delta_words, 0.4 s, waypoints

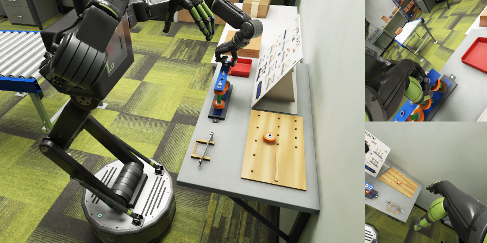R 4 318 707, 0 100 0, 96 0 -27, 96, tips 15 -12 123, 21 106 124, 4 106 125, -13 107 122, -28 104 102. L 166 654 1092, 0 100 1, 79 0 -61, 7, tips 17 -31 106, 18 -63 108, 7 -44 74, -10 -40 66, -21 -39 59. Base. Camera 1599, -2 67 75, 100 3 0

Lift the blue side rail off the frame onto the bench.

R right 0 L right 1 near 1 ccw 38 close 5t500498500i500504500m500500501r500500500l500500500 B500500500
